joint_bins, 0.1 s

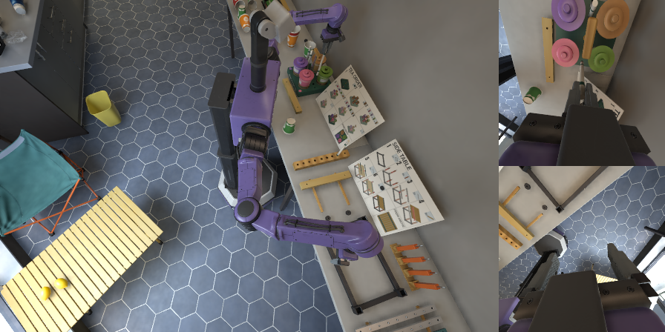R joints 169 81 33 83 -23 -148 58, 411 -572 432, 0 0 -100, 0 -100 0, 94. L joints 115 100 81 106 -39 -135 169, 375 528 322, 0 0 -100, 93 38 0, 11. Torso joints 834. Base. Camera 131 -691 1264, -7 40 -91, 99 17 0

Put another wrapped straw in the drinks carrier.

128 128 128 128 128 128 128 255 126 130 121 129 117 142 119 20 128 128 128 128
